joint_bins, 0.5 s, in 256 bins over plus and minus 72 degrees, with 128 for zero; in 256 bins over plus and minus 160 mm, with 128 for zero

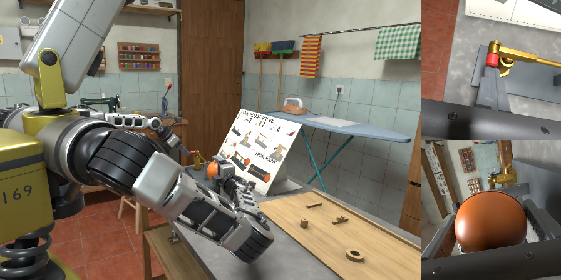R joints 44 30 -58 77 -26 22 -15, 589 -22 90, 53 85 0, 2 -1 -100, 88. L joints 82 38 -90 66 90 -39 -6, 680 201 90, 60 -36 -72, -52 -86 0, 0. Torso joints 380. Base. Camera -220 -601 472, 77 58 -26, 60 -80 1

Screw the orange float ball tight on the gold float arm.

119 122 145 128 97 134 62 184 128 128 128 128 128 128 128 1 128 128 128 128
